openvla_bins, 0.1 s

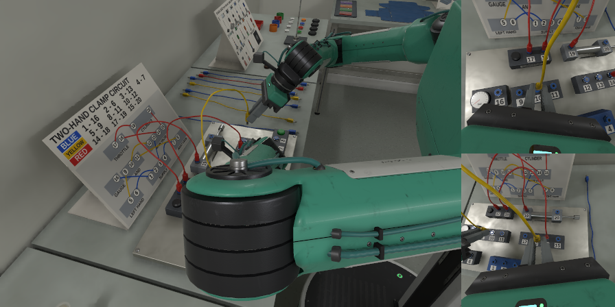R 60 -106 894, -58 61 54, 3 -65 76, 12. L -28 93 805, -47 39 79, 59 -52 61, 12. Base. Camera 684, -1 -76 -65

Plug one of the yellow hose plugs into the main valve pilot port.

128 128 128 128 128 128 0 128 128 128 128 128 128 0 128 128 128
